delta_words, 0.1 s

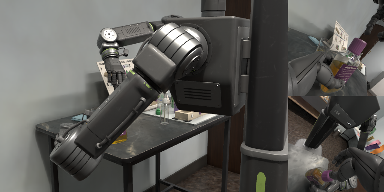R -96 196 1063, -6 100 -2, 45 1 -89, 20, tips 12 23 104, 20 56 105, 5 56 105, -9 34 55, -18 33 50. L -112 336 1060, 90 23 37, 37 3 -93, 40, tips 11 -11 105, 18 -64 105, 3 -63 106, -10 -63 102, -23 -58 92. Base. Camera 397, 0 20 98, 100 1 0

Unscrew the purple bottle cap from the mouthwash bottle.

R right 0t500500500i500499500m500499500r500500500l500500500 L right 0 close 16t503463488i499518496m500514496r500503500l500501500
